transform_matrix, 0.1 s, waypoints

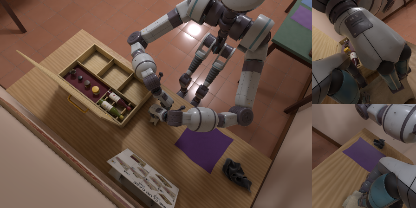R 633 -29 947, 0 -4 -100, 1 100 -4, 0, tips 22 46 154, 29 66 155, 6 63 156. L 725 -32 948, 0 -5 -100, 1 100 -5, 0, tips 22 -45 153, 30 -65 154, 6 -62 155. Base. Camera 1156 166 2197, -36 -18 -91, -59 80 8
right matrix: -1.000 0.007 0.002 0.633 0.007 0.999 -0.043 -0.029 -0.002 -0.043 -0.999 0.947; gripper: 0.000; thumb: 0.022 0.046 0.154; index: 0.029 0.066 0.155; middle: 0.006 0.063 0.156
left matrix: -1.000 0.007 0.000 0.725 0.007 0.999 -0.050 -0.032 0.000 -0.050 -0.999 0.948; gripper: 0.000; thumb: 0.022 -0.045 0.153; index: 0.030 -0.065 0.154; middle: 0.006 -0.062 0.155
base: 0.000 0.000 0.000

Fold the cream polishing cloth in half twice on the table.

right matrix: -1.000 0.008 -0.007 0.632 0.008 1.000 -0.007 -0.021 0.007 -0.007 -1.000 0.941; thumb: 0.023 0.065 0.148; index: 0.029 0.055 0.151; middle: 0.007 0.056 0.152
left matrix: -1.000 0.007 0.000 0.724 0.007 0.997 -0.075 -0.025 -0.001 -0.075 -0.997 0.941; thumb: 0.023 -0.060 0.149; index: 0.030 -0.057 0.151; middle: 0.006 -0.056 0.152
